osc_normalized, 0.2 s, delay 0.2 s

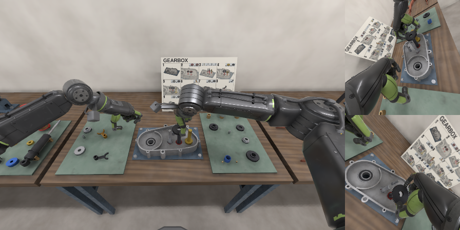R 484 -30 107, -15 -4 -99, 98 13 -16, 31, tips 15 16 110, 16 78 111, 6 45 63, -10 43 56, -22 42 51. L 488 181 120, 0 0 -100, -51 86 0, 29, tips 16 -16 107, 16 -77 108, 6 -43 74, -10 -40 66, -21 -39 59. Base. Head 0 43. Camera 106 2 544, 73 0 -68, 0 -100 0

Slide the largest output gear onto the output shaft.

[0.000, -0.002, -0.011, 0.000, 0.000, 0.000, 0.66, 0.000, 0.000, 0.000, 0.000, 0.000, 0.000, 0.000, 0.000, 0.000, 0.000, 0.000, 0.000, 0.000, 0.000, 0.000, 0.000, 0.000, 0.000, 0.000, 0.000, 0.000, 0.39, 0.000, 0.000, 0.000, 0.000, 0.000, 0.000, 0.000, 0.000, 0.000, 0.000, 0.000, 0.000, 0.000, 0.000, 0.000, 0.000, 0.000, 0.000, 0.000, 0.000]
